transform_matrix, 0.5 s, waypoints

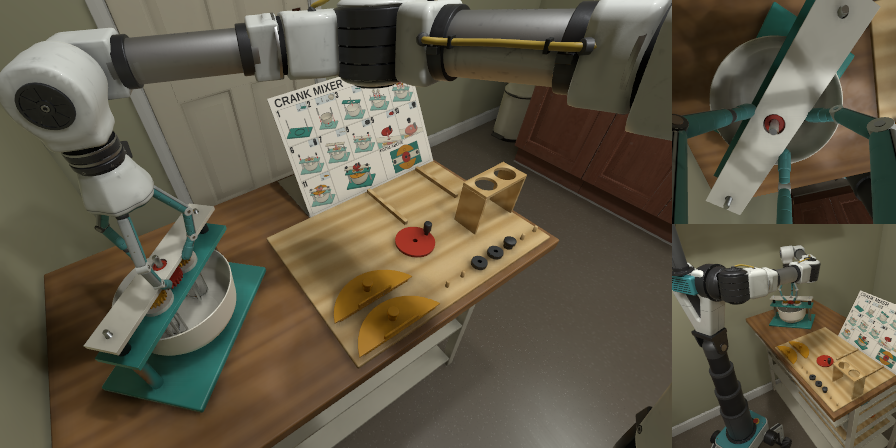R 642 -56 183, 1 -1 -100, -97 -26 0, 59, tips 0 -42 199, 27 17 199, -29 17 199. Base. Camera 216 132 616, 35 -62 -70, -89 -45 -5
matrix: 0.255 -0.967 0.009 0.642 -0.967 -0.255 -0.014 -0.056 0.016 -0.005 -1.000 0.183; gripper: 0.059; thumb: 0.000 -0.042 0.199; index: 0.027 0.017 0.199; middle: -0.029 0.017 0.199
base: 0.000 0.000 0.000

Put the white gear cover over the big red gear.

matrix: 0.255 -0.967 0.009 0.642 -0.967 -0.255 -0.014 -0.057 0.016 -0.006 -1.000 0.179; gripper: 0.065; thumb: 0.000 -0.045 0.200; index: 0.029 0.019 0.199; middle: -0.031 0.019 0.199
